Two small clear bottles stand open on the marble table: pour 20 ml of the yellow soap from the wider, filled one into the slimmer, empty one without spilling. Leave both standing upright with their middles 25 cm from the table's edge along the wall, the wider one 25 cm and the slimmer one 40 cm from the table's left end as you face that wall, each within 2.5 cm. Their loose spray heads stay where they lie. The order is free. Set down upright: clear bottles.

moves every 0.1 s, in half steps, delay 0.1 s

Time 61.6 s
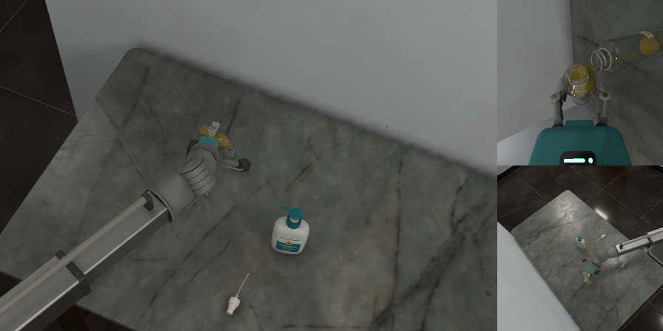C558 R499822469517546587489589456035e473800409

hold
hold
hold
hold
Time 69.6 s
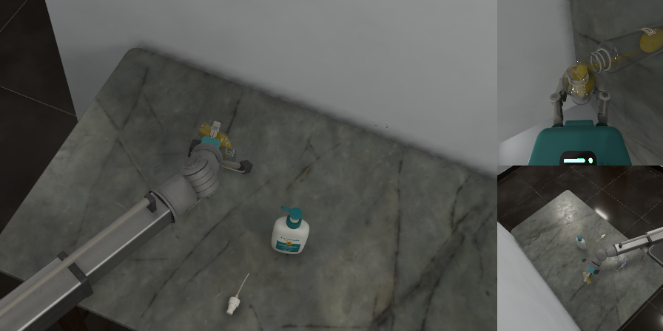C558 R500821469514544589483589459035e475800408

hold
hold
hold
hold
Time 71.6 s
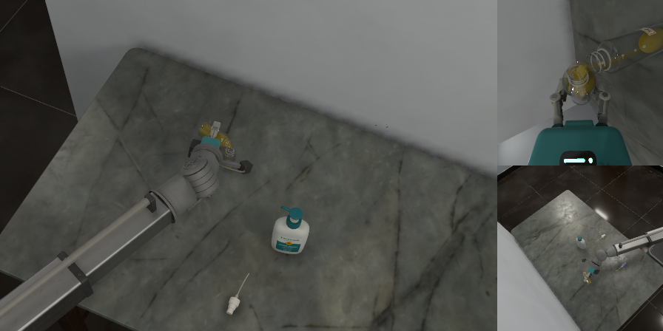C558 R500821469514544589483589459035e475800408

hold
hold
hold
hold
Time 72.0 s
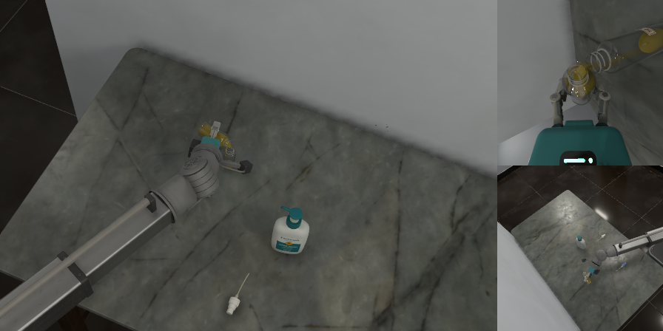C558 R500821469514544589483589459035e475800408

hold
hold
hold
hold
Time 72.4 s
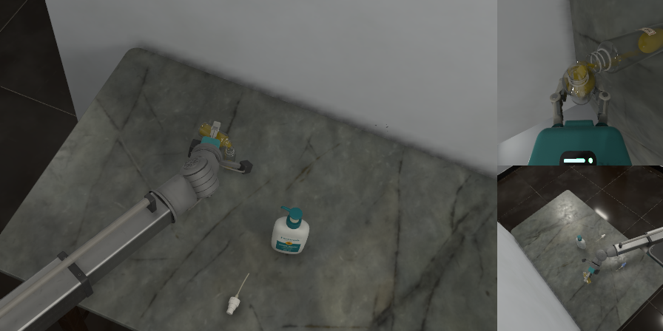C558 R500821469514544589483589459035e475800408

hold
hold
hold
hold
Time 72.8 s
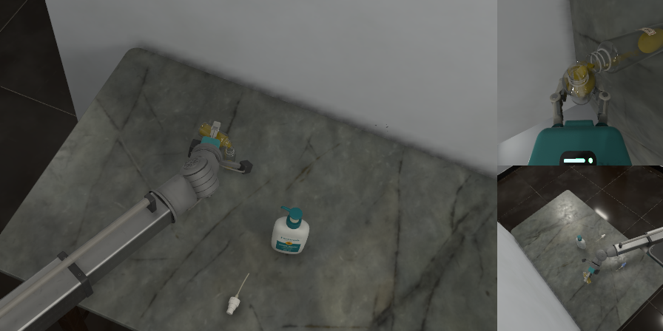C558 R500821469514544589483589459035e475800408

hold
hold
hold
hold
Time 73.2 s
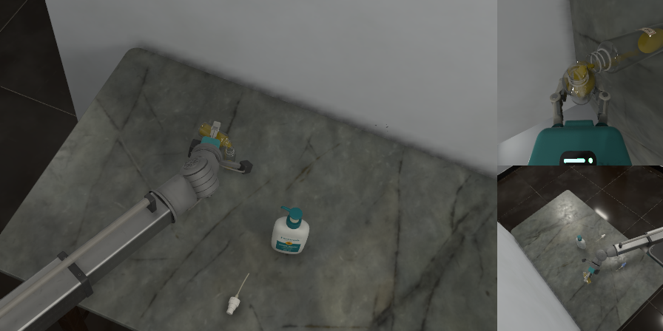C558 R500821469514544589483589459035e475800408

hold
hold
hold
hold
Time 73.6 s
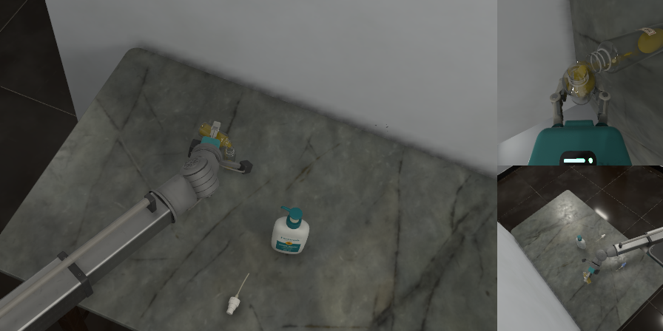C558 R500821469514544589483589459035e475800408

hold
hold
hold
hold
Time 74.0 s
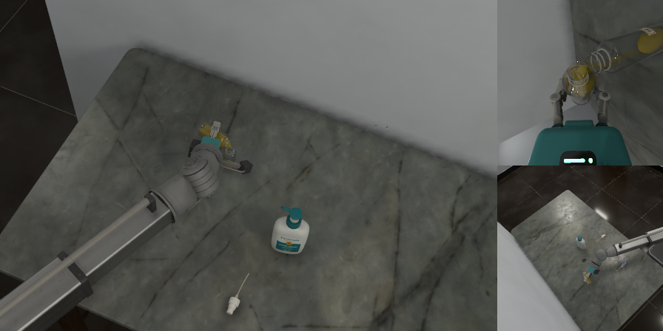C558 R500821469514544589483589459035e475800408

hold
hold
hold
hold
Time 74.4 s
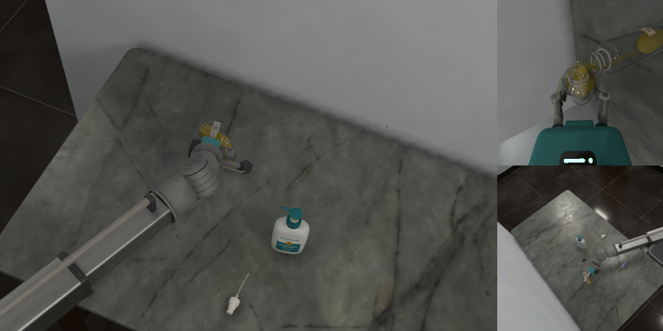C558 R500821469514544589483589459035e475800408

hold
hold
hold
hold
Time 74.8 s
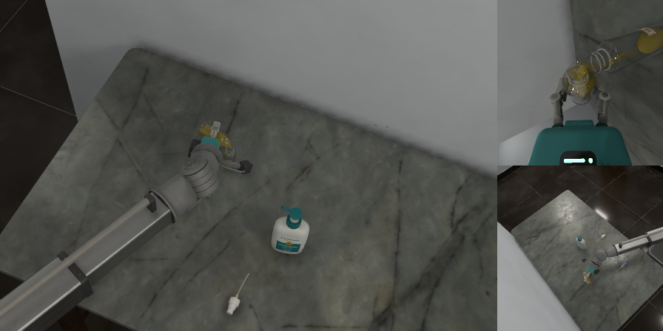C558 R500821469514544589483589459035e475800408

hold
hold
hold
hold
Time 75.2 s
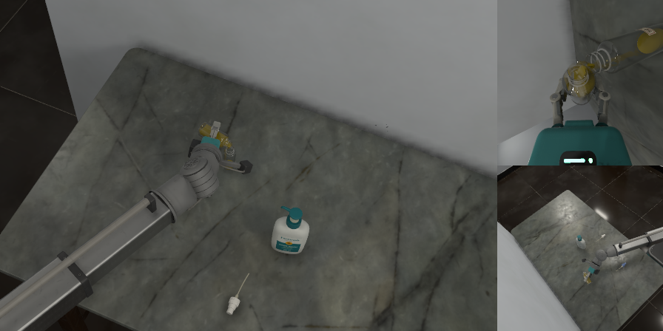C558 R500821469514544589483589459035e475800408

hold
hold
hold
hold
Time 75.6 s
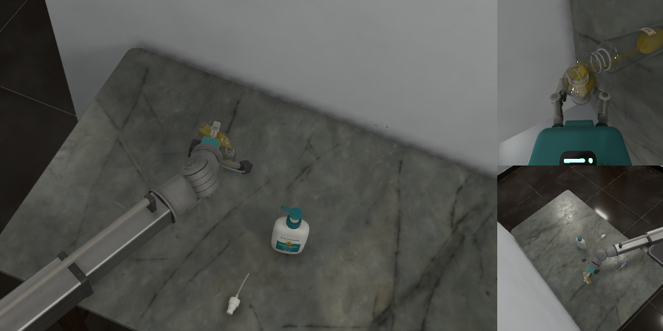C558 R500821469514544589483589459035e475800408

hold
hold
hold
hold
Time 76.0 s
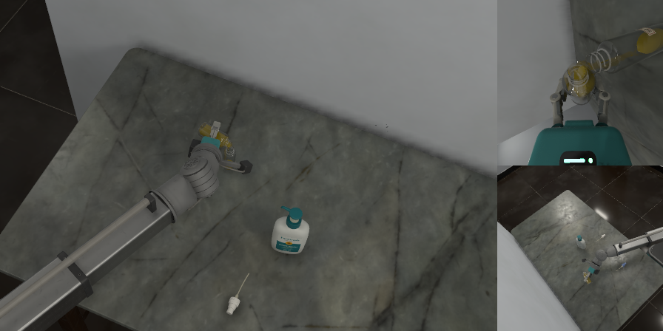C558 R500821469514544589483589459035e475800408

hold
hold
hold
hold
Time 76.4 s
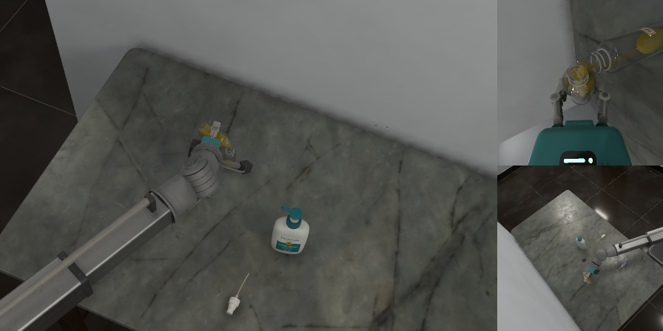C558 R500821469514544589483589459035e475800408

hold
hold
hold
hold
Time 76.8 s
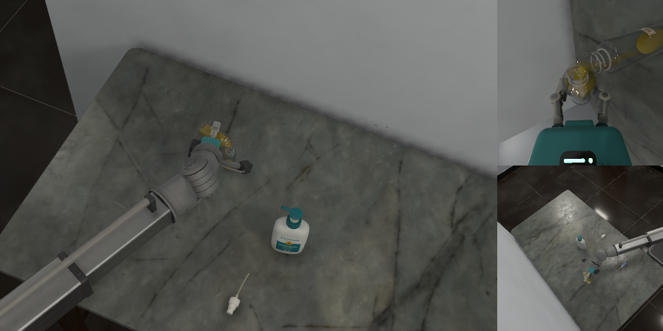C558 R500821469514544589483589459035e475800408

hold
hold
hold
hold
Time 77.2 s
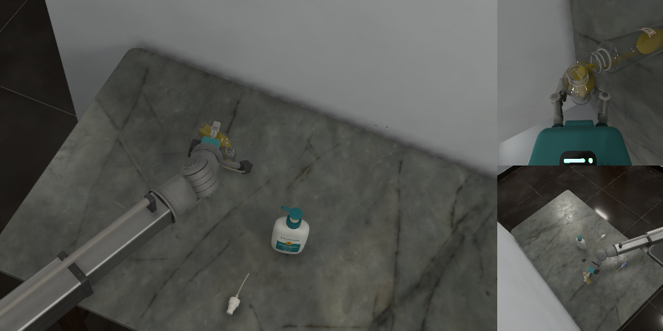C558 R500821469514544589483589459035e475800408

hold
hold
hold
hold
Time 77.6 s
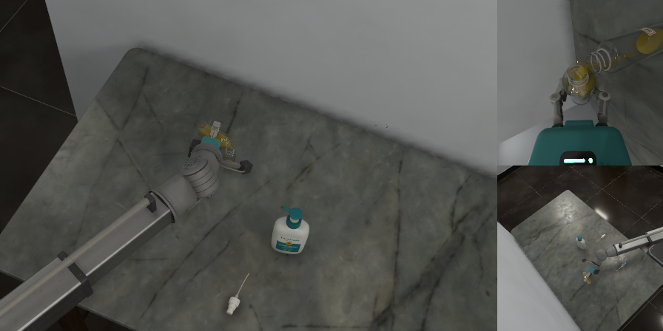C558 R500821469514544589483589459035e475800408

hold
hold
hold
hold
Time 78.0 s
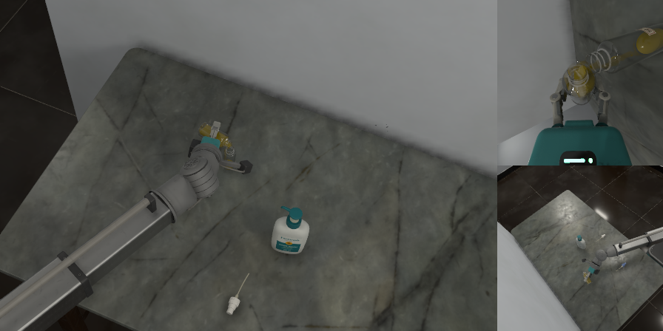C558 R500821469514544589483589459035e475800408

hold
hold
hold
hold
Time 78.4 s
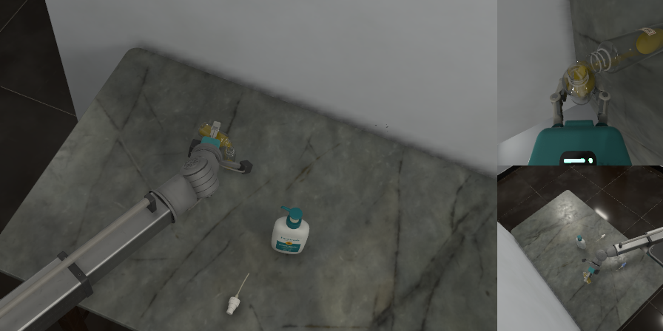C558 R500821469514544589483589459035e475800408

hold
hold
hold
hold
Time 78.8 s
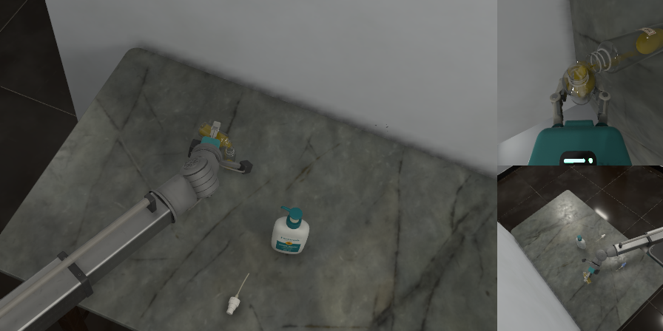C558 R500821469514544589483589459035e475800408

hold
hold
hold
hold
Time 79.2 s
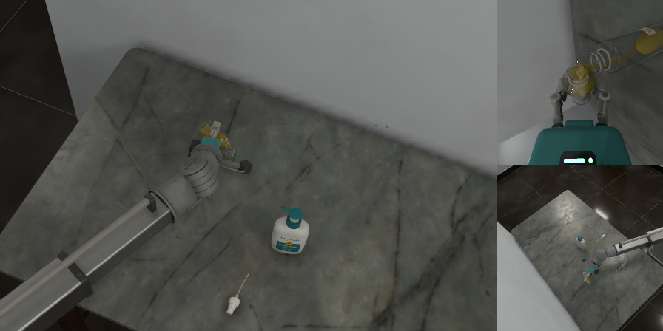C558 R500821469514544589483589459035e475800408

hold
hold
hold
hold
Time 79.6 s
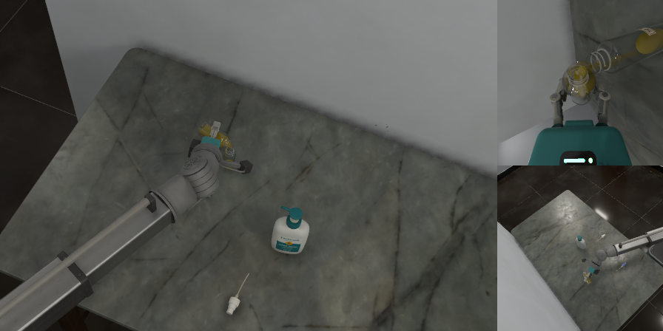C558 R500821469514544589483589459035e475800408

hold
hold
hold
hold
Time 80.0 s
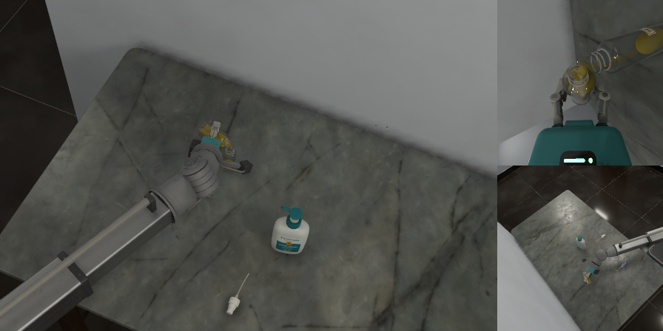C558 R500821469514544589483589459035e475800408

hold
hold
hold
hold
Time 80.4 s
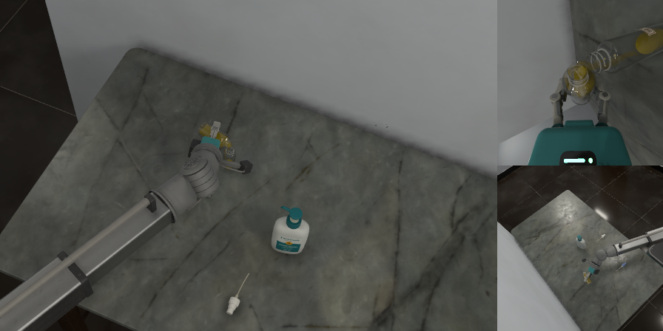C558 R500821469514544589483589459035e475800408

hold
hold
hold
hold
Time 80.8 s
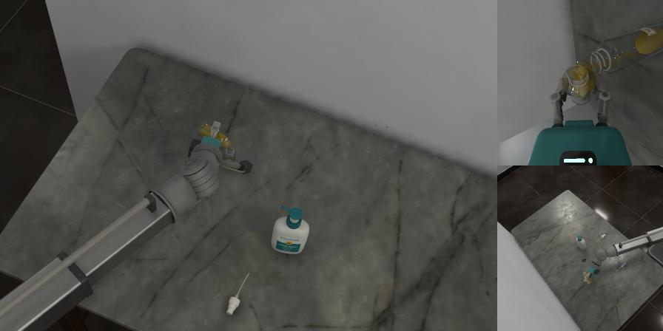C558 R500821469514544589483589459035e475800408

hold
hold
hold
hold
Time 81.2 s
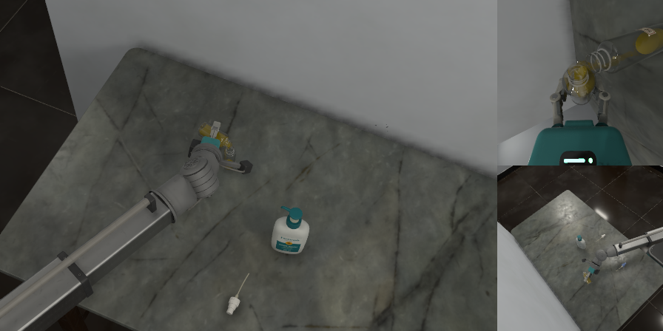C558 R500821469514544589483589459035e475800408

hold
hold
hold
hold
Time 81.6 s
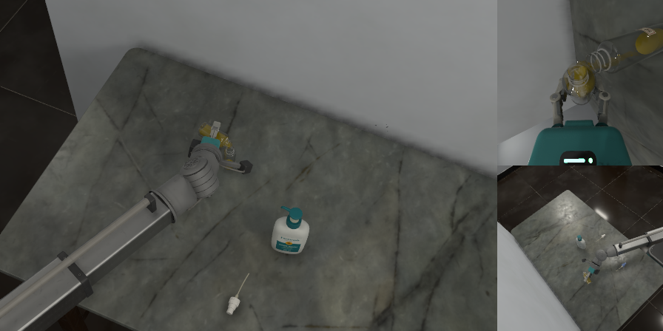C558 R500821469514544589483589459035e475800408

hold
hold
hold
hold
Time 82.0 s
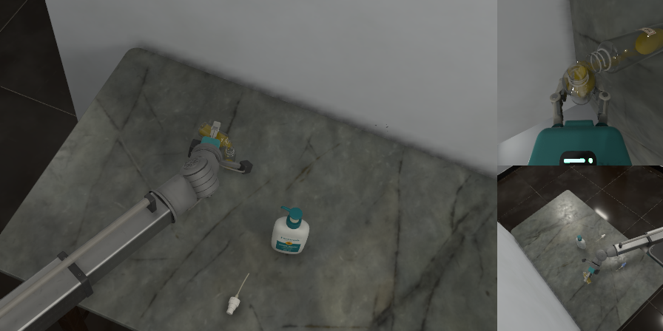C558 R500821469514544589483589459035e475800408

hold
hold
hold
hold
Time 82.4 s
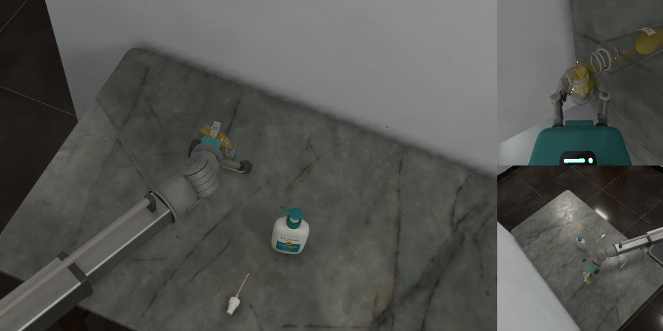C558 R500821469514544589483589459035e475800408

hold
hold
hold
hold
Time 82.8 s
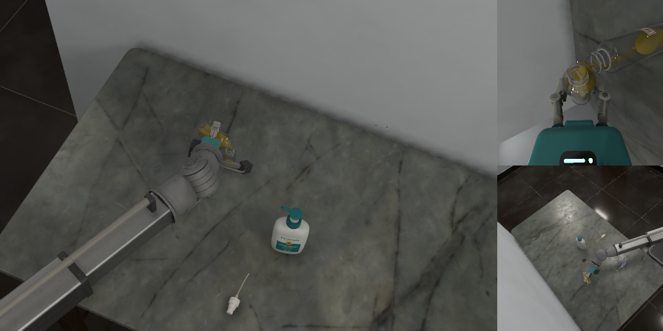C558 R500821469514544589483589459035e475800408

hold
hold
hold
hold
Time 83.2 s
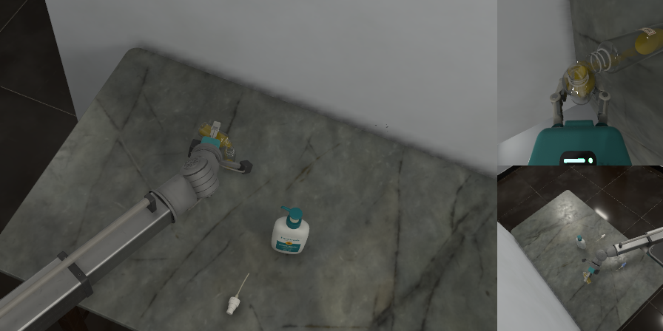C558 R500821469514544589483589459035e475800408

hold
hold
hold
hold
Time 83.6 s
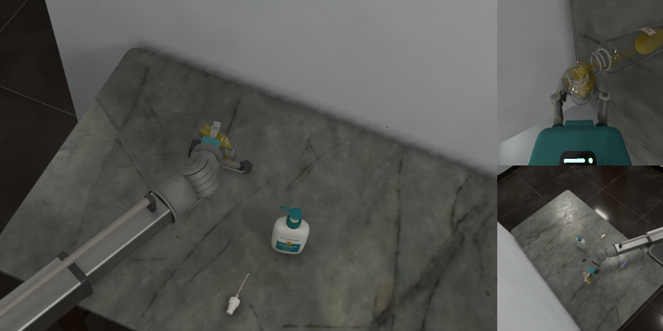C558 R500821469514544589483589459035e475800408

hold
hold
hold
hold
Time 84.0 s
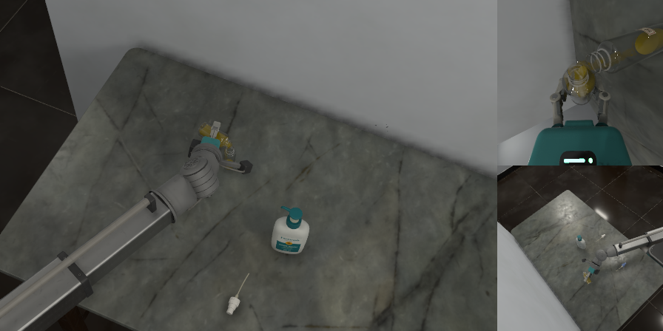C558 R500821469514544589483589459035e475800408

hold
hold
hold
hold
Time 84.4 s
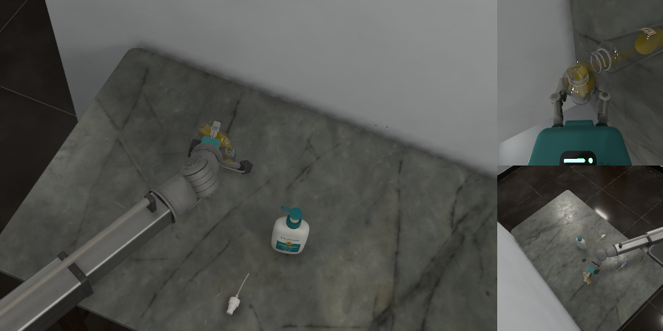C558 R500821469514544589483589459035e475800408

hold
hold
hold
hold
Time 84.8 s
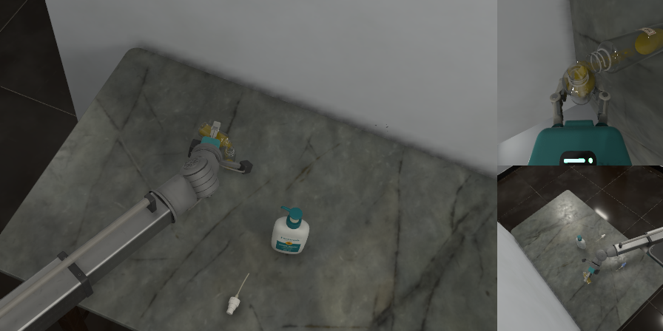C558 R500821469514544589483589459035e475800408

hold
hold
hold
hold
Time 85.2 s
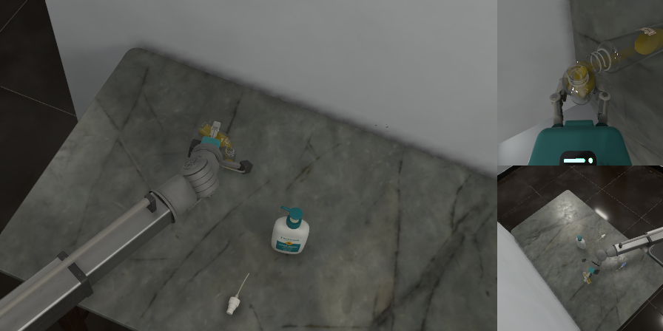C558 R500821469514544589483589459035e475800408

hold
hold
hold
hold
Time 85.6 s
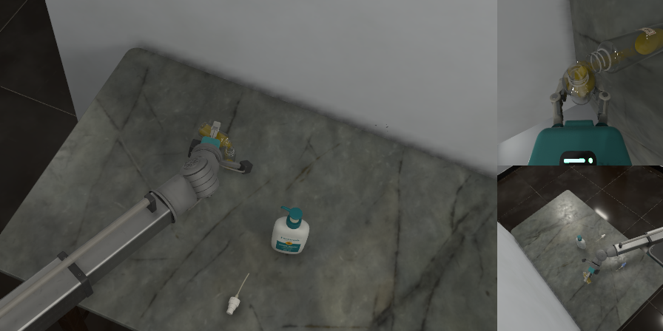C558 R500821469514544589483589459035e475800408

hold
hold
hold
hold
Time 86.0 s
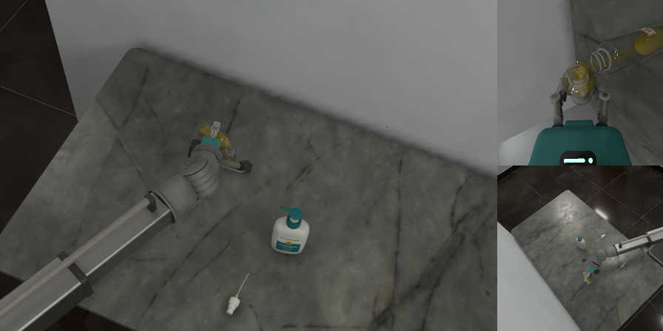C558 R500821469514544589483589459035e475800408

hold
hold
hold
hold
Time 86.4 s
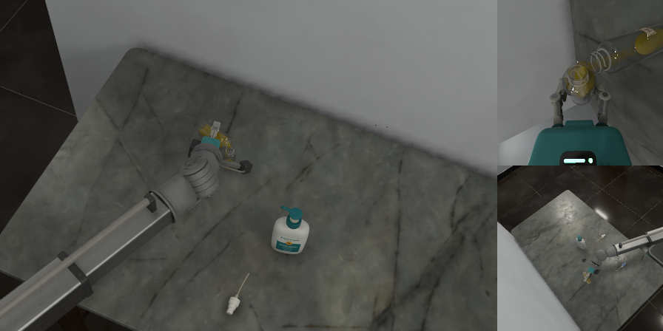C558 R500821469514544589483589459035e475800408

hold
hold
hold
hold
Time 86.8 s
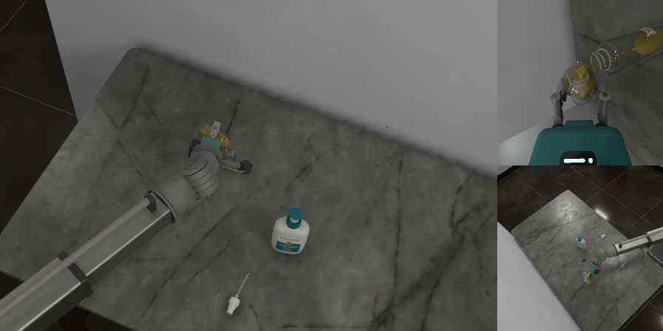C558 R500821469514544589483589459035e475800408

hold
hold
hold
hold
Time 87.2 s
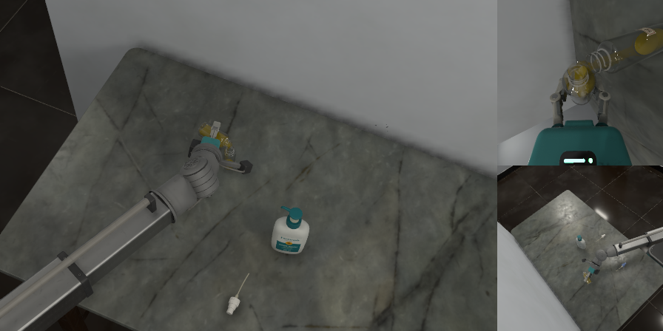C558 R500821469514544589483589459035e475800408

hold
hold
hold
hold
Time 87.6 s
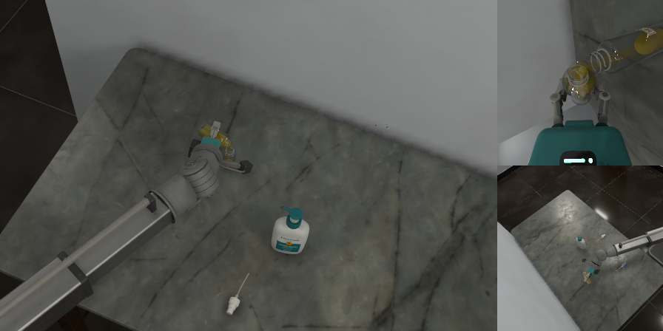C558 R500821469514544589483589459035e475800408

R500498500500500502500
hold
R500498500502502502500
hold
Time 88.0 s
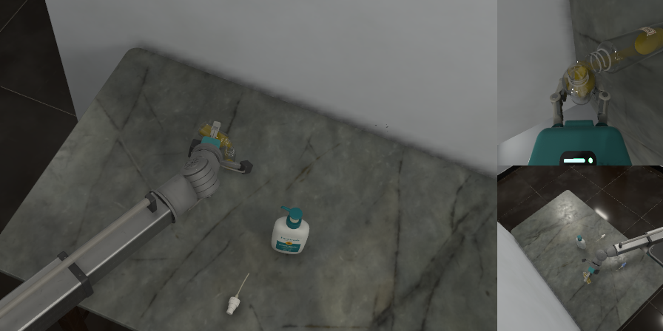C558 R500821469514544589482589459035e475800408

R500498500502500502500
hold
R500498498502500502500
hold
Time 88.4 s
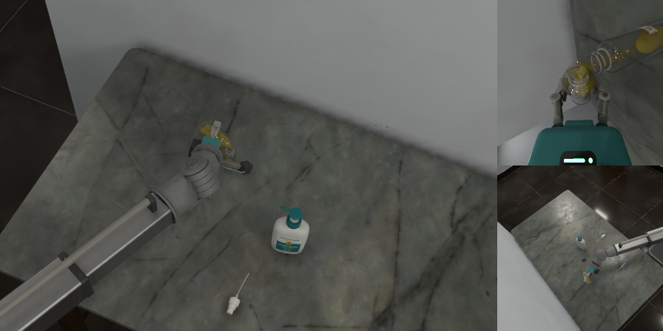C558 R500821469514543589480590460035e475800408

R500498500500500502500
R500498500500500502500
R500498500500500502500
hold
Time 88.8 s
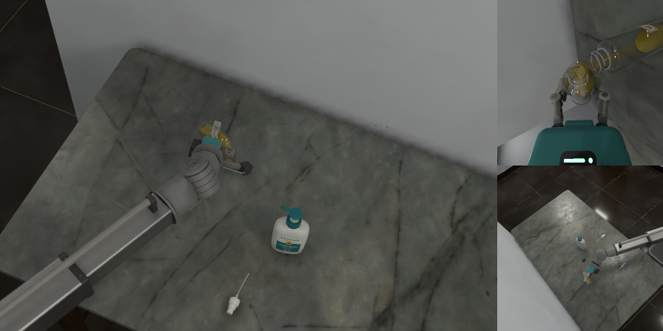C558 R500821469513543589479589461035e475800408

hold
hold
hold
hold
